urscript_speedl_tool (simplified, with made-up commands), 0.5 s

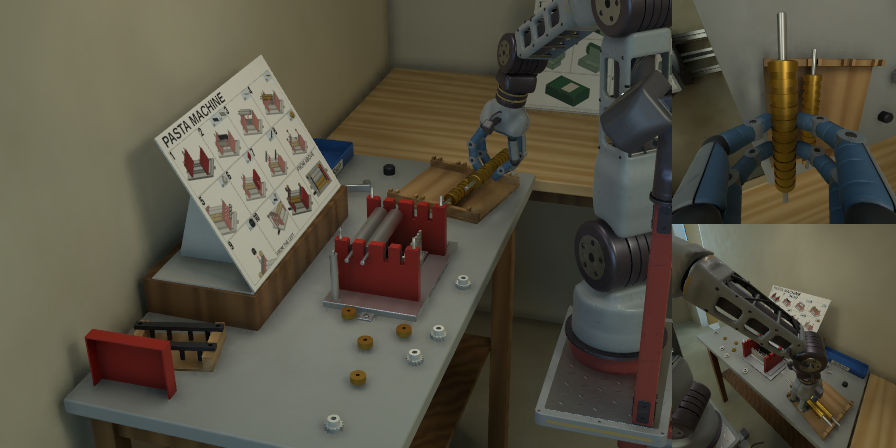R 272 889 1921, -19 97 13, -82 -23 53, 21, tips 19 -18 146, 18 19 146, -18 19 146, -18 -18 146. Base. Camera 976, -2 46 89, 100 5 0

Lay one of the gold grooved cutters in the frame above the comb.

speedl(in_tool([0.171, 0.038, -0.132, -0.14, 0.04, -0.12]), a=5)
rq_move(244)
set_thumb([0.000, 0.000, 0.000])
set_index([0.000, 0.000, 0.000])
set_middle([0.000, 0.000, 0.000])
set_ring([0.000, 0.000, 0.000])
set_base([0.000, 0.000, 0.000])
